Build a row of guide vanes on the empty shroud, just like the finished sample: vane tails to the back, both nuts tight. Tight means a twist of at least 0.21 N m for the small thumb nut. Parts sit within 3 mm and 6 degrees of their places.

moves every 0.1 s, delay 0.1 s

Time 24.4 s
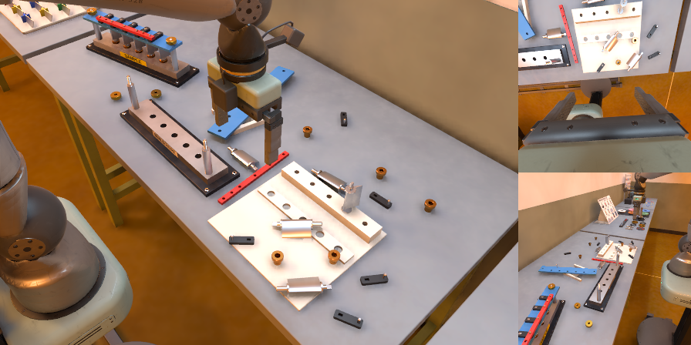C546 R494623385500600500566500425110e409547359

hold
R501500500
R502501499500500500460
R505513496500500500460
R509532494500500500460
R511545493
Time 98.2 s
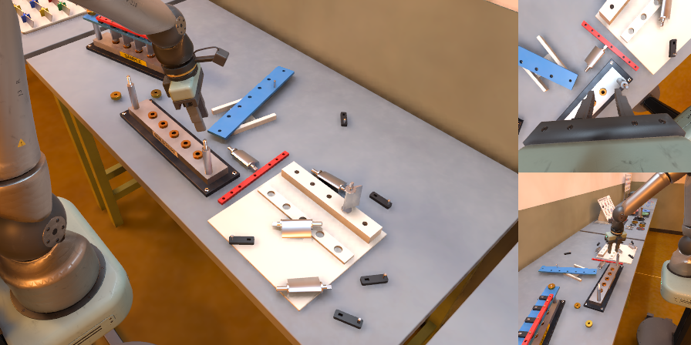C546 R470660442520598499499499400037e418549381

R543492478497487503500
R545497478498487503500
R546498477498487503500
R546499477498487503500
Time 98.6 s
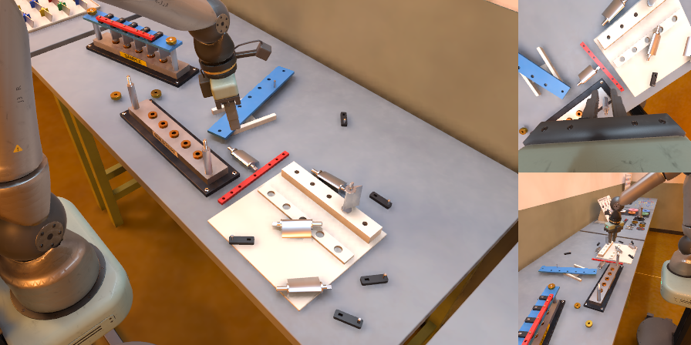C546 R489655433515599500518497402022e424550380

R545500478499487503500
R545500477499487503500
R545499477499487503500
R545499478499486503500
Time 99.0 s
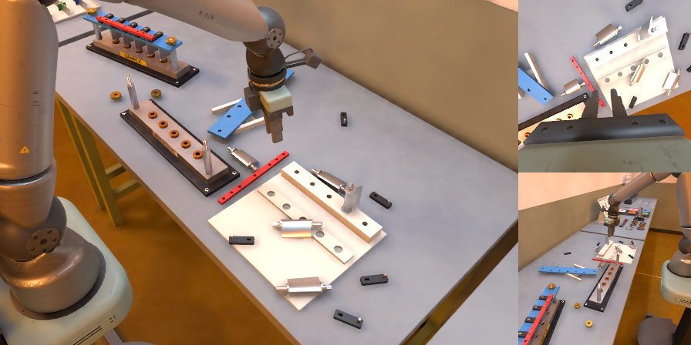C546 R509654422510600500537497407022e434553383

R545500477499486503500
R545500477499487503500
R545500478499487503500
R542504479500488503500
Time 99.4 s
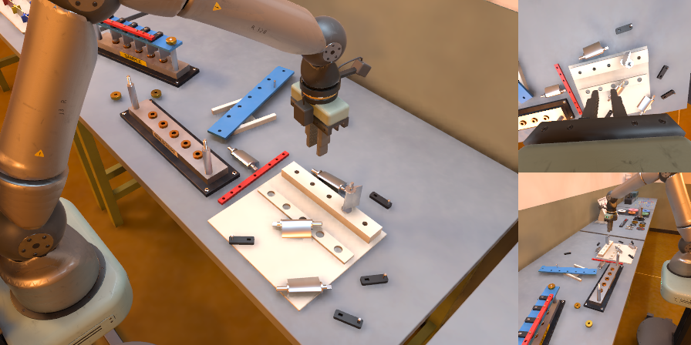C546 R532654411503600500558498419022e453561384

R536509482500490503500
R523513489500493501500
R510515496
R502509499
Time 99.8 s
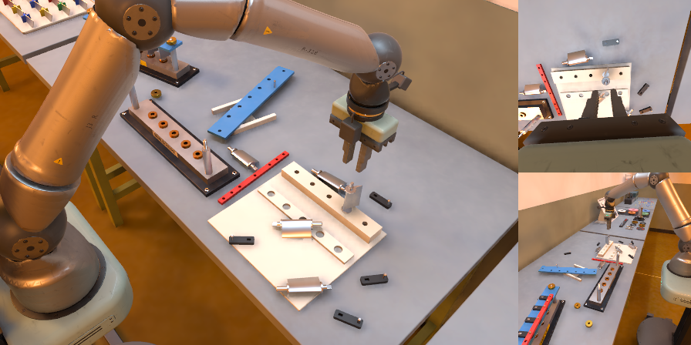C546 R545658405499600500568501427022e463567384

hold
hold
hold
hold
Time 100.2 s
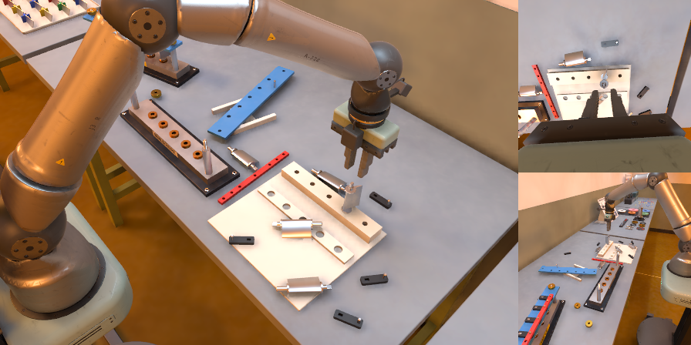C546 R546660404500600501568500427022e464568384

R499508500499501500500
R498517500499503500500
R499521501500503500500
R499520500501503500500
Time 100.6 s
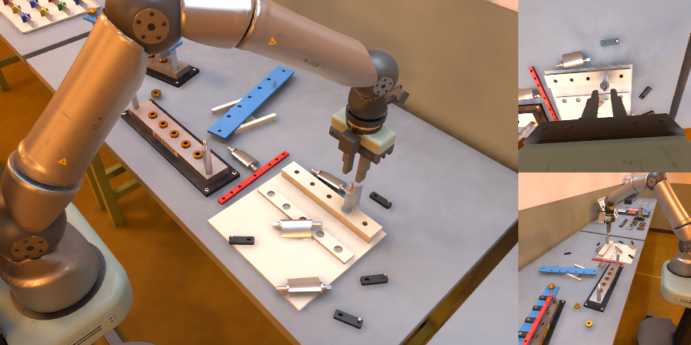C546 R545665405500600500566500425022e464569385

R499518500
R500513500
R500506500
hold
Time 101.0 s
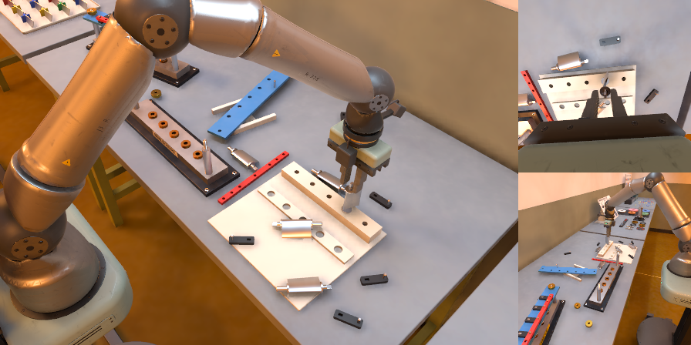C546 R545672405500600500565500424022e467571386

hold
R500500500500500500478
hold
hold
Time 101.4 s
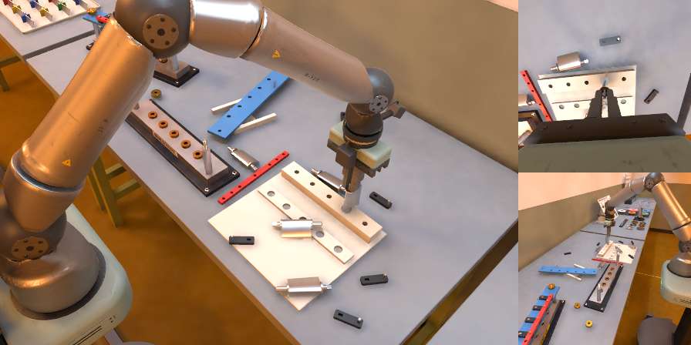C546 R545672405500600500565500424009e467571386

hold
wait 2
R500500500499500500514
R500500500499500500513
hold
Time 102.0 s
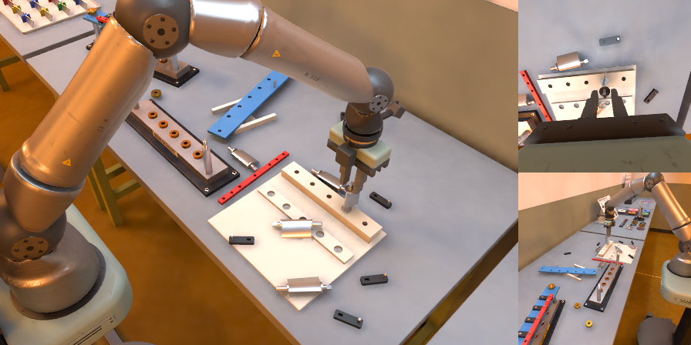C546 R545672405500600500565500424022e467571386

hold
R500497500
R500491500
R500484500
R500479500
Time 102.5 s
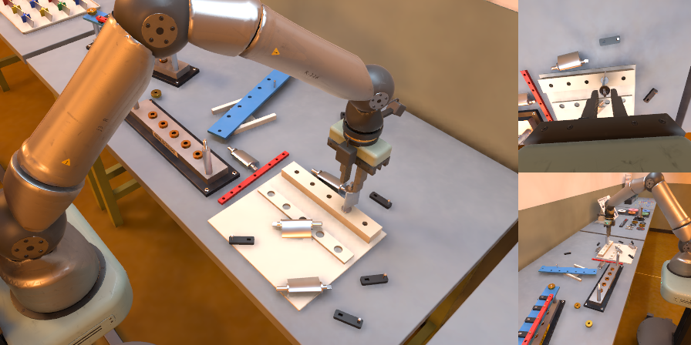C546 R545670405500600500565500424022e466571386

R500478500
R500482500
R500488500
hold
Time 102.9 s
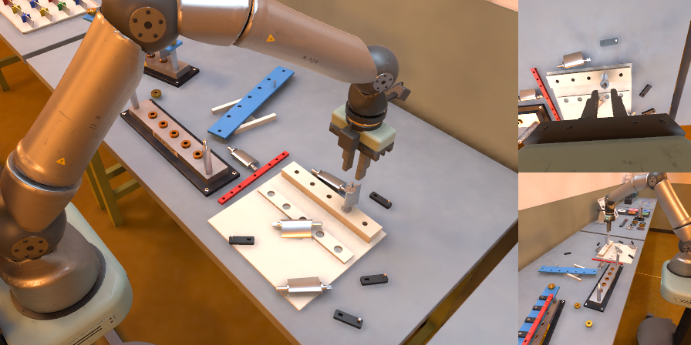C546 R545661405500600500565500424022e463568385

hold
hold
hold
hold
R500508500500495500500
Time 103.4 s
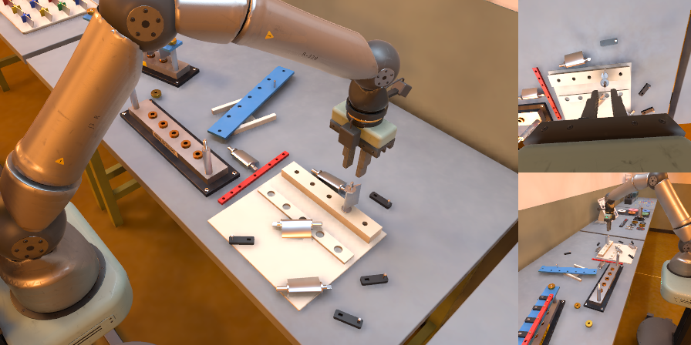C546 R545660405500600500565500424022e463568384

R500517500500491500500
R501521500500492500500
R500520500501493500500
R499518500
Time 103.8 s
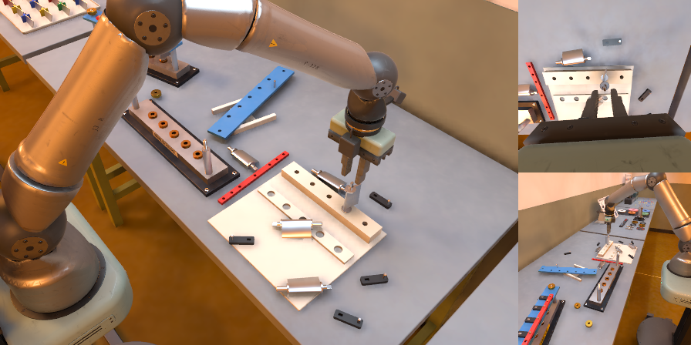C546 R545666405500600500572500430022e465569385

R500514500500499500500
hold
R500501500
R500500500500500500478
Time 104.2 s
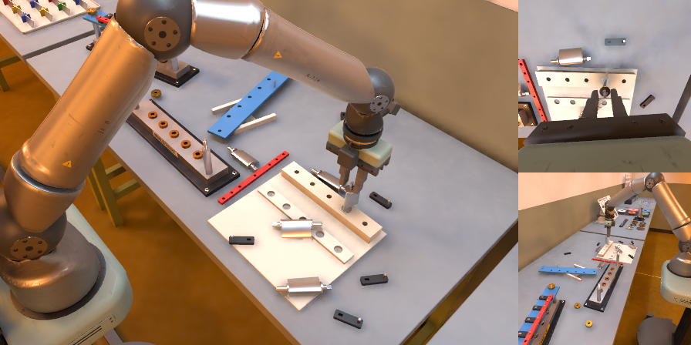C546 R545672405500600500574500433022e467571385

hold
hold
hold
hold
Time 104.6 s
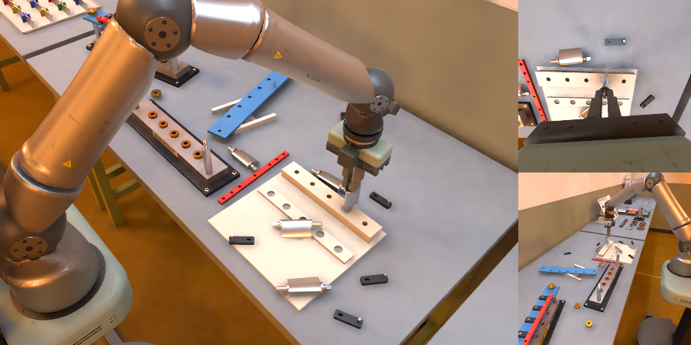C546 R545672405500600500574500433009e467571385

hold
R500500500500500500515
R500500500500500500513
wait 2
R500496500
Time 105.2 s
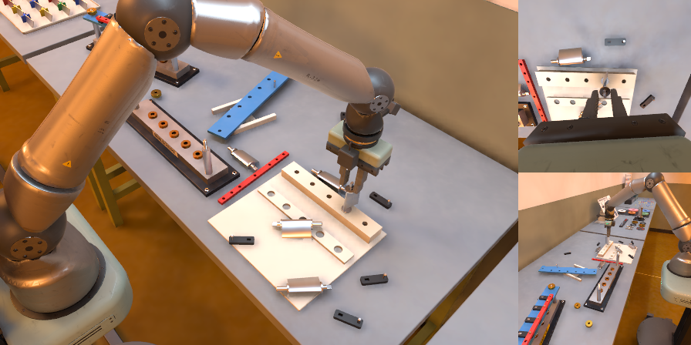C546 R545672405500600500574500433022e467571385

R500490500
R500484500
R500479500
R500479500
